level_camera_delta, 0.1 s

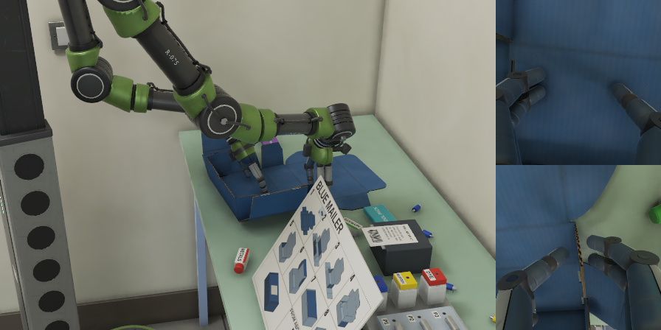R 178 985 1652, -7 100 -3, 36 0 -93, 20, tips 0 -19 145, 12 18 147, -12 18 146. L 26 1021 1759, 33 92 18, 38 5 -92, 76, tips 0 47 146, 12 -46 147, -12 -47 147. Base. Camera 1043, 0 48 87, 100 0 0

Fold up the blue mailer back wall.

R500504501500500500492t500505500i500495500m500497500 L498517501500501501501t500503501m500505502 B500500500
